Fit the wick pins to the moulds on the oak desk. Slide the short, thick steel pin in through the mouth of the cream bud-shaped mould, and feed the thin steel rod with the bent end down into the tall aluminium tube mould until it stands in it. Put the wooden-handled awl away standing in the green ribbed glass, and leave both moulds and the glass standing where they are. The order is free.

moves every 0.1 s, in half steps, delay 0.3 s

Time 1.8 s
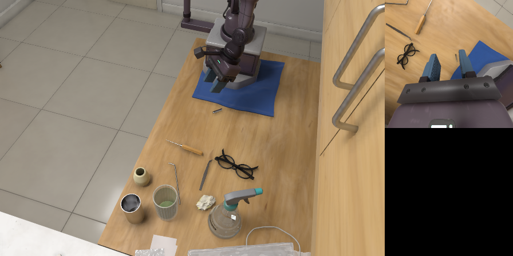C554 R519677419462591484461500592032e545565457

R506550511503496489500e460530458
R504536507500498492500
R503520503501498496503
R500508500
R499502499500500500496
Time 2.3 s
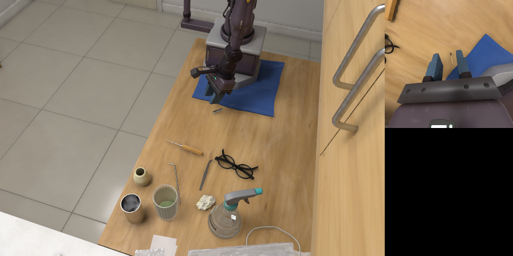C554 R521694423472595487458500591032e539573442

hold
hold
hold
hold
R501512501
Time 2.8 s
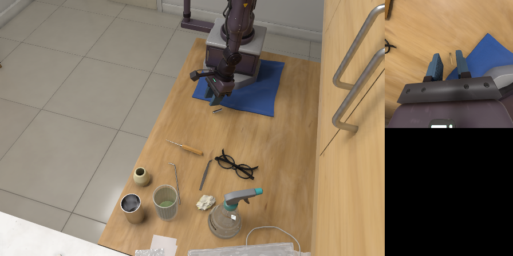C554 R521695423473595488458500591030e538574441

R501528501
R501548501
R504560501
R506558500
R503546500
R500528500
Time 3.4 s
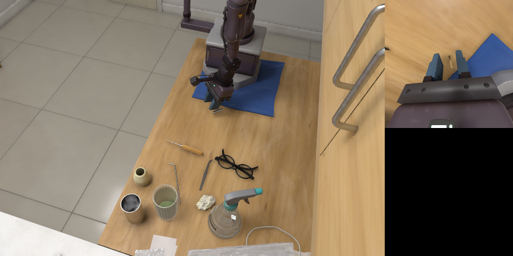C554 R522705424473595488458500591030e530583433

R500514500
hold
hold
R500500500500500500470
hold
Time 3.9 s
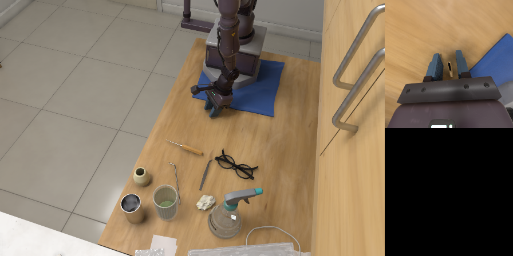C554 R522712424473595488458500591030e525591428

hold
hold
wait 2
R497492500
R496480499499500501500
R486464489494500508500
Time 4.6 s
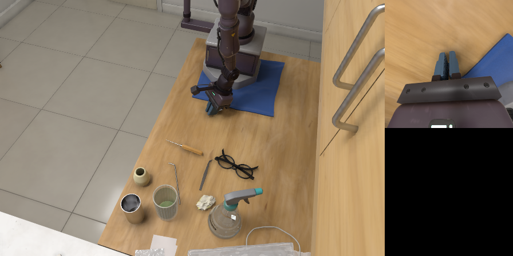C554 R522712424473595488458500591007e525591428

R474452477493500516500
R456446462490500524500
R439446445486500531500
R426450435485500533500
R421458429485500533500
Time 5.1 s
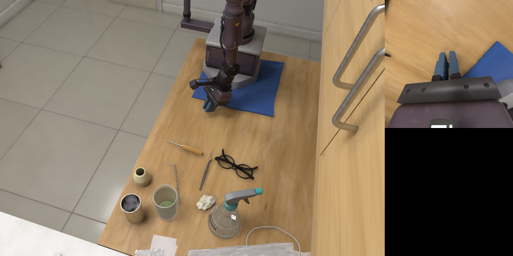C554 R516702419463591483458500591007e531582433

R418464429486500534500
R418468429486500534500e503520480
R418470427485500533500e500526475
R418474427483500534500
R421478429483500534500
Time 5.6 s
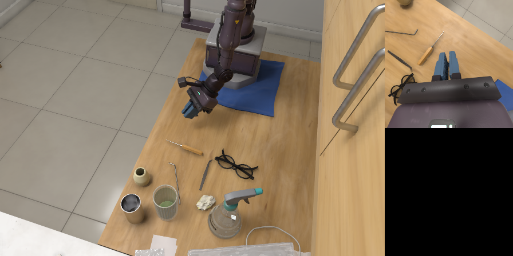C554 R494690400437572471458500591007e534583432

R425480434483500534500
R432482441485498535500
R439486445485498535500
R448490451483500534500
R456494459483500534500
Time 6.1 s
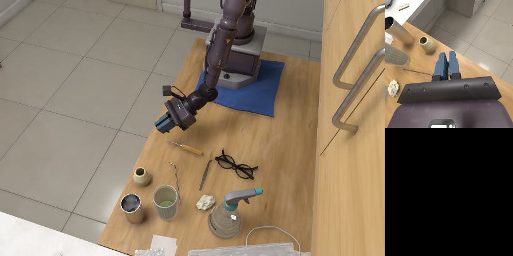C554 R473684381418544463458500591007e531594424

R465496470485500533500
R474500477486498528500
R486502486490498521500
R494504492494500514500
R497502497496500507500
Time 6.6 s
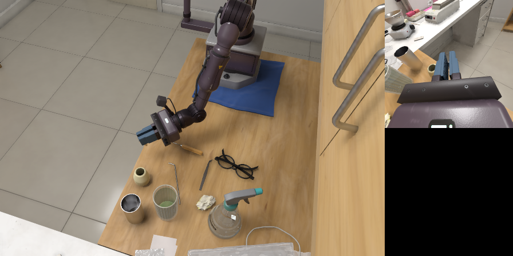C554 R462682371410511458458500591007e530609416

hold
hold
R499500487
R496500473
R494498458
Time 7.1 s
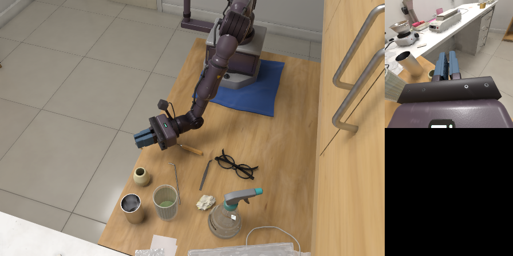C554 R461682370409504458458500591007e530614415

R493498445
R494500438
R496508442500500500500
R500518458
R506528477
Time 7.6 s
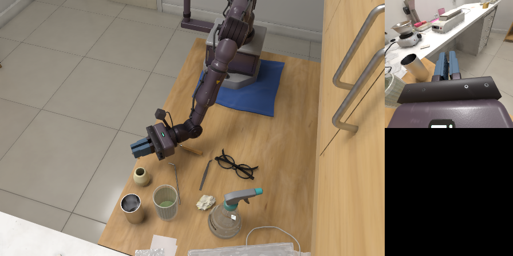C554 R459682358409504458458500591007e529619413

R507530493
R508530500
R510528504
R510526504
R507520504
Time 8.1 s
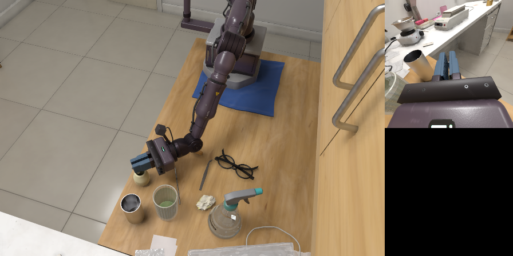C554 R460689352409504458458500591007e529628412

R504514501
hold
hold
hold
hold
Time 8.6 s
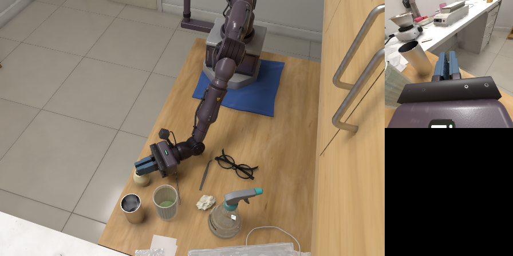C554 R462694353409504458458500591007e530632412

R500500500500500500514
R500500500500500500513
hold
hold
R501498501
R507492504
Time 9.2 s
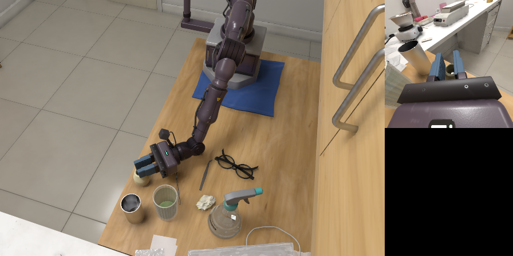C554 R462693353409504458458500591020e530631412

R516482507
R525470511e510456501
R531456514504498499500
R533452513510492496500
R528450508513486493500
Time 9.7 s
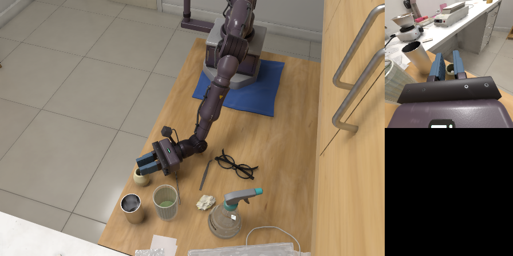C554 R465690354409504458458500591020e531626412

R521454504518482490500
R520460500524478487500
R518466499525476486500
R517472497525474486500
R517478497524474487500
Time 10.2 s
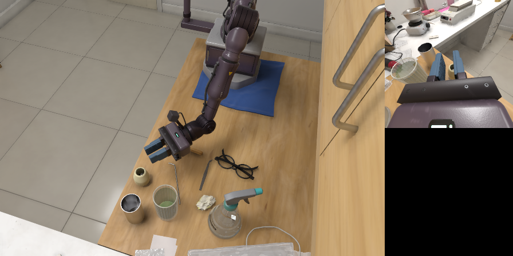C554 R473676356419520446443490581020e535605417

R518482496524476487500
R520488494525476486500
R520492494525476486505
R520498494525476486500
R520502494524476487500e476480524
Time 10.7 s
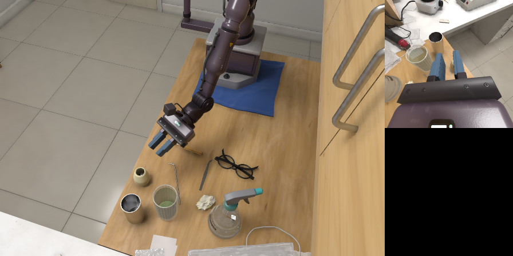C554 R478671355435541436425481564020e534591425

R520508494524476487500e466484523
R518512496525476486500e465492518
R518516496525474486500e470498513
R518520496523474486500e479504504
R518524496524476487500e489510494
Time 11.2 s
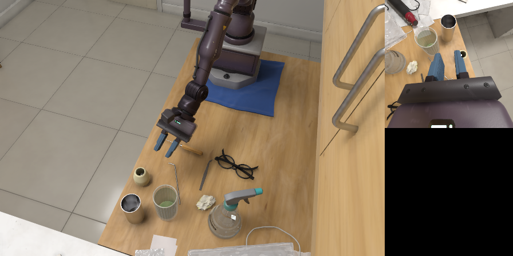C554 R483673354457564437411479540025e527586431

R517528497525476486500e499516487
R516534499525476486500e504524479
R517536497524474484504e506530475
R514540500525476486500e506536472
R511542500524476487497e500542472
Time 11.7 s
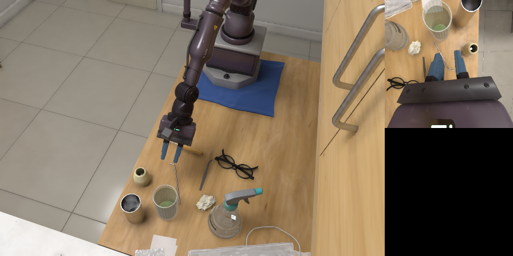C554 R488680353480582446402486514025e525590428

R511544500523476489500
R507544501520480489500
R503536503514486491500
R500526503507492496500
R501514501504496499500e506516492
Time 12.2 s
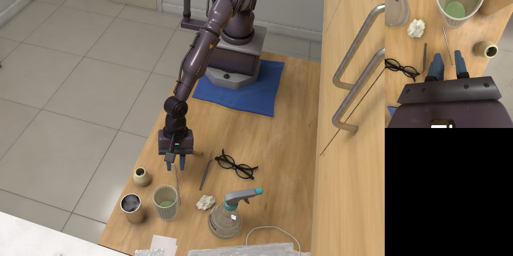C554 R491691353501593464401497490026e524601421

R501506499e511508491
Re507504496
hold
hold
R500508506
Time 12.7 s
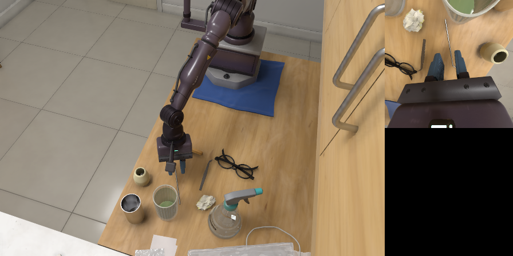C554 R491695353505595468401500486026e524606419

R499516513
R497530520
R497542525
R497552525
R497552517
R499544510
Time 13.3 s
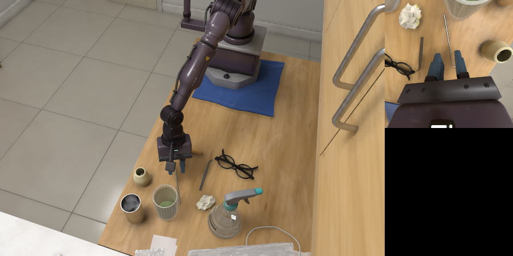C554 R491700356505595468401500486026e522607419

R499530504
R500518503
R500508500
R500504500
hold
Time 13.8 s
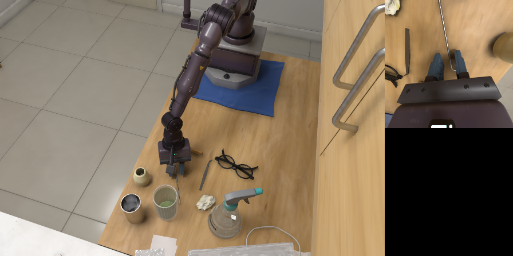C554 R491711360505595468401500486026e520612418

R500500500500500500474
hold
hold
hold
hold
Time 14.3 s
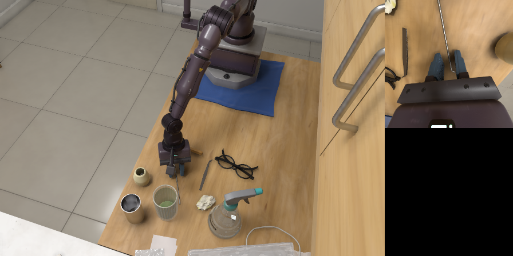C554 R491712360505595468401500486005e519612418

hold
R499496504500496500500
R496492510500492500500
R492490517500484500500
R487490524500476500500
R485492530500470500500
R483496534500468500500
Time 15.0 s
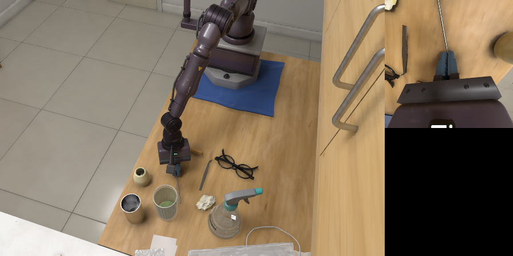C554 R490711362507595468402500479003e518611420

R482498535500468500500
R483500534501466499500
R485506533501468499500e480504511
R486510528500474500500e484508507
R490510521500482500500
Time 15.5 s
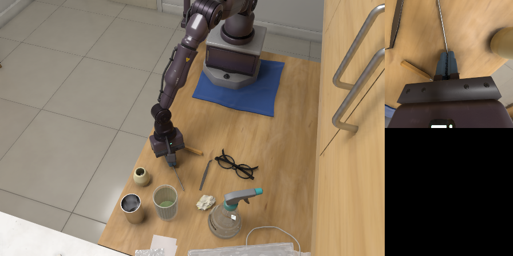C554 R486709370515595471411500454003e509608425

R493510513500490500500
R497506506500496500500
hold
hold
R500500500500500500524
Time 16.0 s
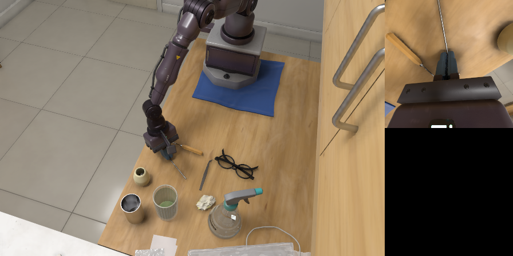C554 R483712376520595474421500438003e506610426

hold
hold
hold
R500498500
R500492500
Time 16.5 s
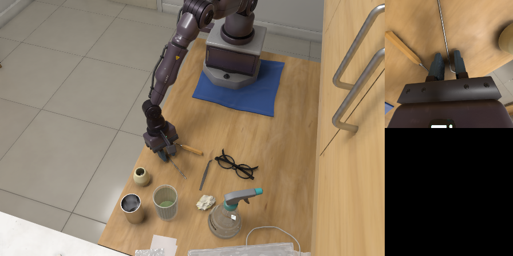C554 R483712376520595474421500438027e506610426

R501478499501500501500
R504464493
R514450480504500504500
R528442466508500506500e561474479
R539446449511500508500e573486469
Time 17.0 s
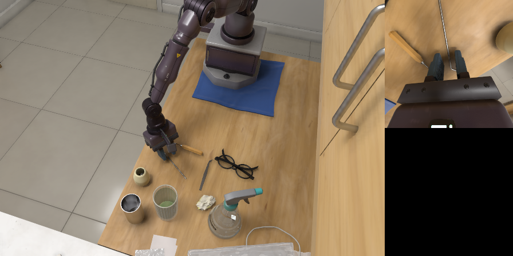C554 R483707375520595475421500438027e508607427

R547460439511500508500e575506464
R542478446511500508500e564518467
R531492463508500506500e542520477
R517500477504500504500e520514489
R507502490
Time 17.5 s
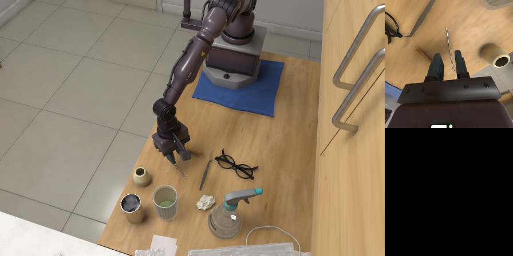C554 R493695362513598484421500438027e526605419

hold
R500500500
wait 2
R503508497
R504520493
R507534490500502500500
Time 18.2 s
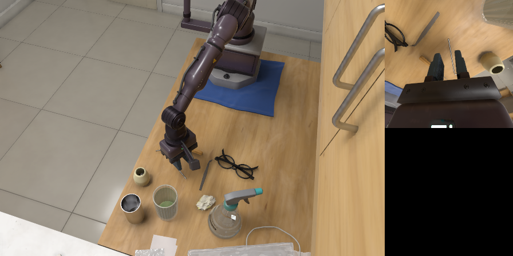C554 R496695359511598486421500438027e528607417

R508546489
R510552490500502500500
R507552493
R504542496
R501530499
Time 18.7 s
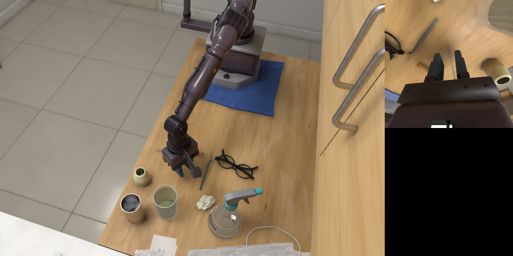C554 R498705357511598486421500439027e528615415

R500518500
R499510499
hold
hold
R500500500500500500474
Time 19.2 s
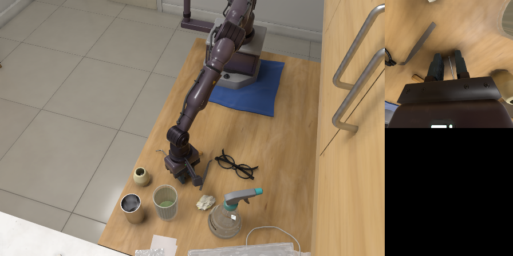C554 R498713356511598486421500439027e527621413

hold
hold
hold
hold
hold
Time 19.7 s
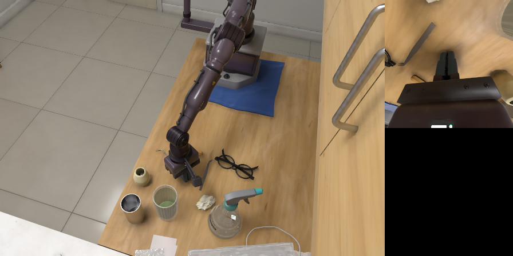C554 R498713356511598486421500439003e527621413

R500492500
R500478500
R499456496493504499500
R496436493487506496500
R491418486480510494500
R487408479473514493500
R482408473469516492500
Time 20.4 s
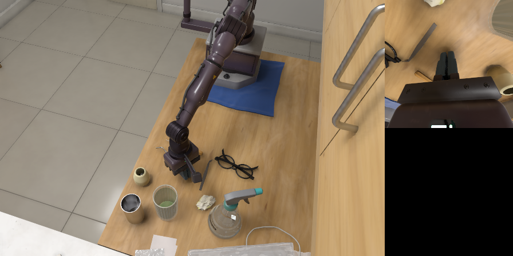C554 R498704355511597481419498441003e527613415

R476410468467516490500
R472414460466516492500
R467418456466516492500
R463422455466516492500
R460426452466516492500
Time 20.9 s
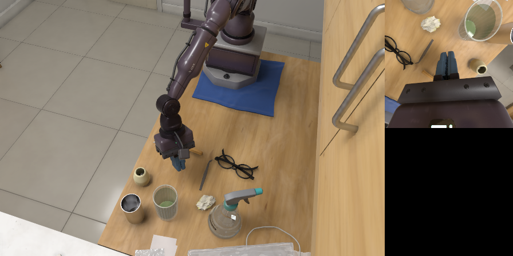C554 R491677346513585449410489457003e523598423

R459432451467516490500
R457436449467516490500
R456444448466518492500
R457450449467518493500
R459456451467516493500
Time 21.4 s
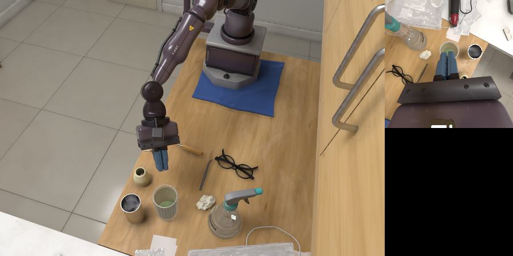C554 R481659334511566426404487474003e515598427

R460460452466516492500
R462468456466516492500
R466476460466516492500
R467484465466518492500
R472492469466518492500
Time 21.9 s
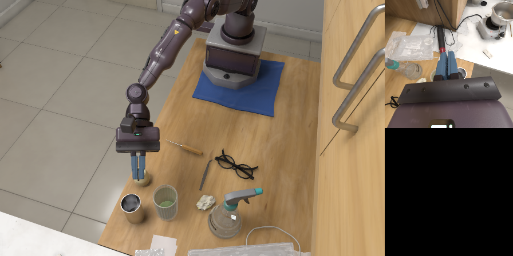C554 R470647321502540408401489493003e508607426

R477500477469516492500e473554501
R483508483473514493500
R487510490480510494500
R494510494486506497500
hold
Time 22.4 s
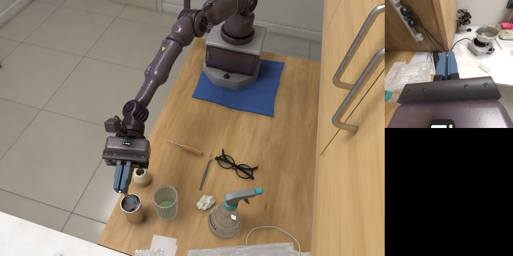C554 R463646313489510401401499511003e502621426

R500504500
hold
hold
hold
R500510500
R501520501
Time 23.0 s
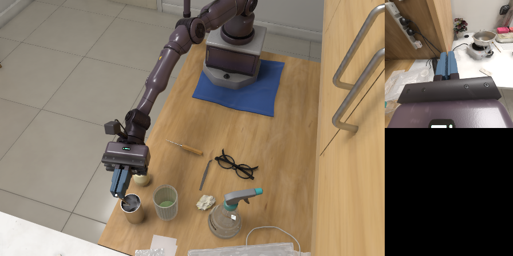C554 R462647313487505401401500513003e501624426

R503534506
R501546510
R501558513
R500564514
R501572516
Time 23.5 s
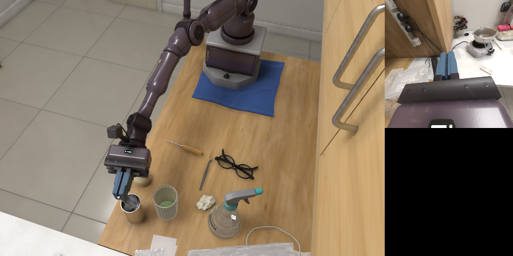C554 R462654314487505401401500513003e500627426

R503572517
R503562514
R501546510
R500528506
R500514503
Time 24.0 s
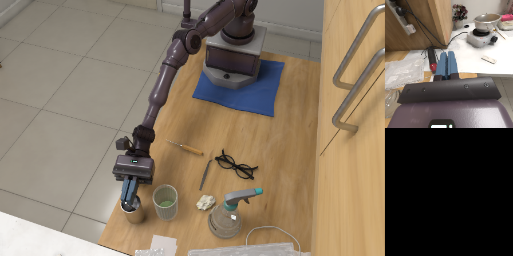C554 R463672318487505401401500513003e499636427

hold
hold
R500500500
hold
R500500500500500500516
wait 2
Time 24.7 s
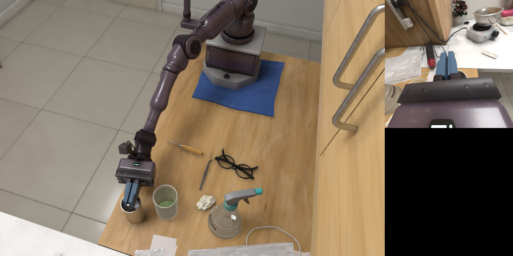C554 R463676319487505401401500513003e499639427

hold
R501498501
R500492508
R501482518
R506470528
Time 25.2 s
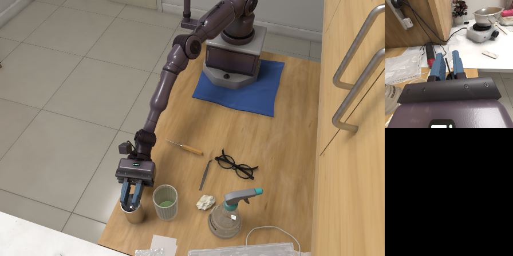C554 R463676319487505401401500513019e499638427

R509460537504498501500
R507462535511494506500e496418518
R509466531518490510500e511422508
R513474524524488513500
R517484520528486517500
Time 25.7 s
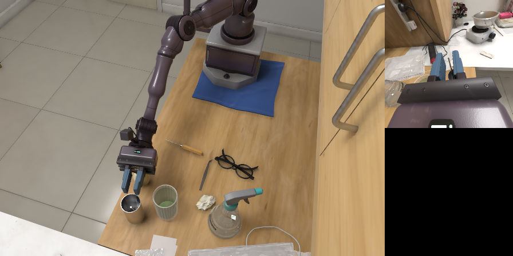C554 R464668327488509401401497511019e495621432

R521490521530484518500
R527494524531484517500
R530498527531486517500
R534502528531486517500
R538504530531484517500
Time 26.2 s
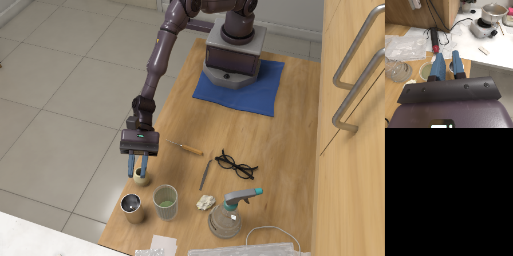C554 R470664334498533406402482495019e499605435

R538508532531484517500
R543512534531486517500
R544514535531486517503
R545516537531484517500
R547518538531484517506
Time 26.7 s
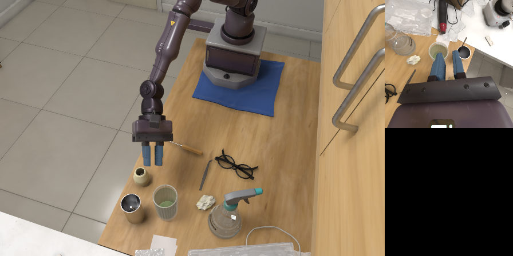C554 R480665342503559420408470475019e509593435

R550520538530484515500
R550522538530484515503
R547526538531484517500
R547526538531486517503
R545528537531486517500
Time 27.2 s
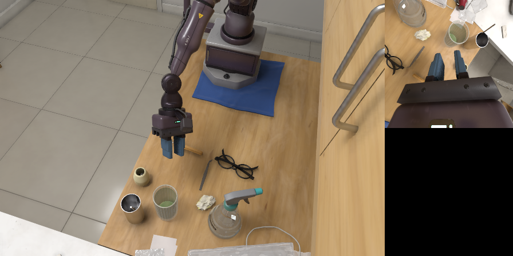C554 R493671353502580440418467453028e524586432

R544528535531484517503
R544528535531484517500
R543530534531486517503
R538532532531486517500e571522480
R537530531531486517500e578532479
